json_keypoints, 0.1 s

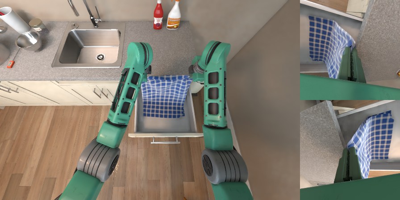R 608 -235 307, 24 0 -97, -97 0 -24, 3. L 607 39 304, 23 1 -97, 97 1 23, 3. Base. Head 0 69. Camera 256 0 852, 36 0 -93, 0 -100 0
{"right": {"points": [579.9, -235.4, 423.1, 619.3, -235.3, 309.2, 597.4, -235.4, 303.8]}, "left": {"points": [579.1, 37.9, 421.2, 618.0, 39.1, 307.1, 595.9, 39.0, 301.8]}, "base": [0.0, 0.0, 0.000], "head": [-0.002, 1.201]}

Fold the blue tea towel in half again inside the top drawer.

{"right": {"points": [606.0, -235.4, 396.3, 643.2, -235.4, 281.8, 623.7, -235.4, 277.2]}, "left": {"points": [604.3, 38.8, 394.4, 643.2, 40.1, 280.3, 618.9, 39.9, 274.7]}, "base": [0.1, 0.0, 0.000]}
